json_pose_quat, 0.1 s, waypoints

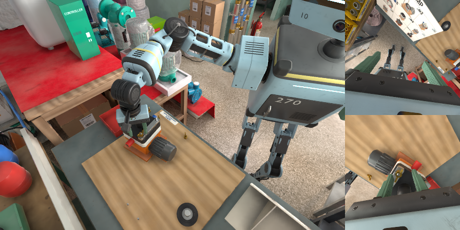R 410 -624 198, 1 1 -100, 47 -88 0, 48. L 432 -20 479, 0 0 -100, 0 -100 0, 110. Base. Camera 781 -348 772, -64 -22 -74, -28 96 -3
{"right": {"position": [0.410, -0.624, 0.198], "rotation": [0.003, -0.971, -0.240, -0.004], "gripper": 0.048}, "left": {"position": [0.432, -0.020, 0.479], "rotation": [0.002, 1.000, 0.001, -0.001], "gripper": 0.110}, "base": [0.000, 0.000, 0.000]}

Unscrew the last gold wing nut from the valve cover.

{"right": {"position": [0.399, -0.639, 0.197], "rotation": [0.006, -0.971, -0.238, 0.000]}, "left": {"position": [0.431, -0.020, 0.480], "rotation": [0.000, 1.000, 0.001, 0.000]}}
